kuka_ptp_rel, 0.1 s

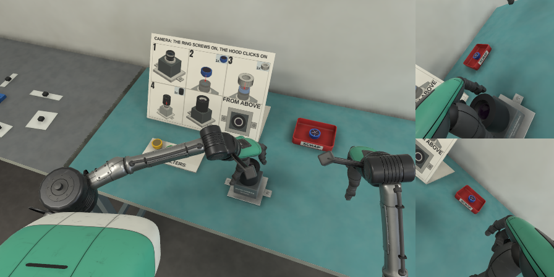R joints 15 72 49 109 69 -102 16, 451 -519 963, 0 0 -100, 96 -28 0, 53, tips 15 0 124, 15 93 126, 7 43 74, -10 40 66, -21 39 60. L joints 124 -15 -90 61 86 -61 30, 534 -283 892, 0 0 -100, -64 77 0, 96, tips 15 12 122, 24 -101 126, 6 -106 125, -10 -40 66, -22 -39 59. Torso joints 98. Camera 30 -218 1636, 64 5 -77, 1 -100 -6

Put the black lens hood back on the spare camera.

R: GRIP(53.7)
L: PTP_REL {A1 0.73, A2 -0.44, A3 1.08, A4 -1.16, A5 0.55, A6 -1.07, A7 -0.86}
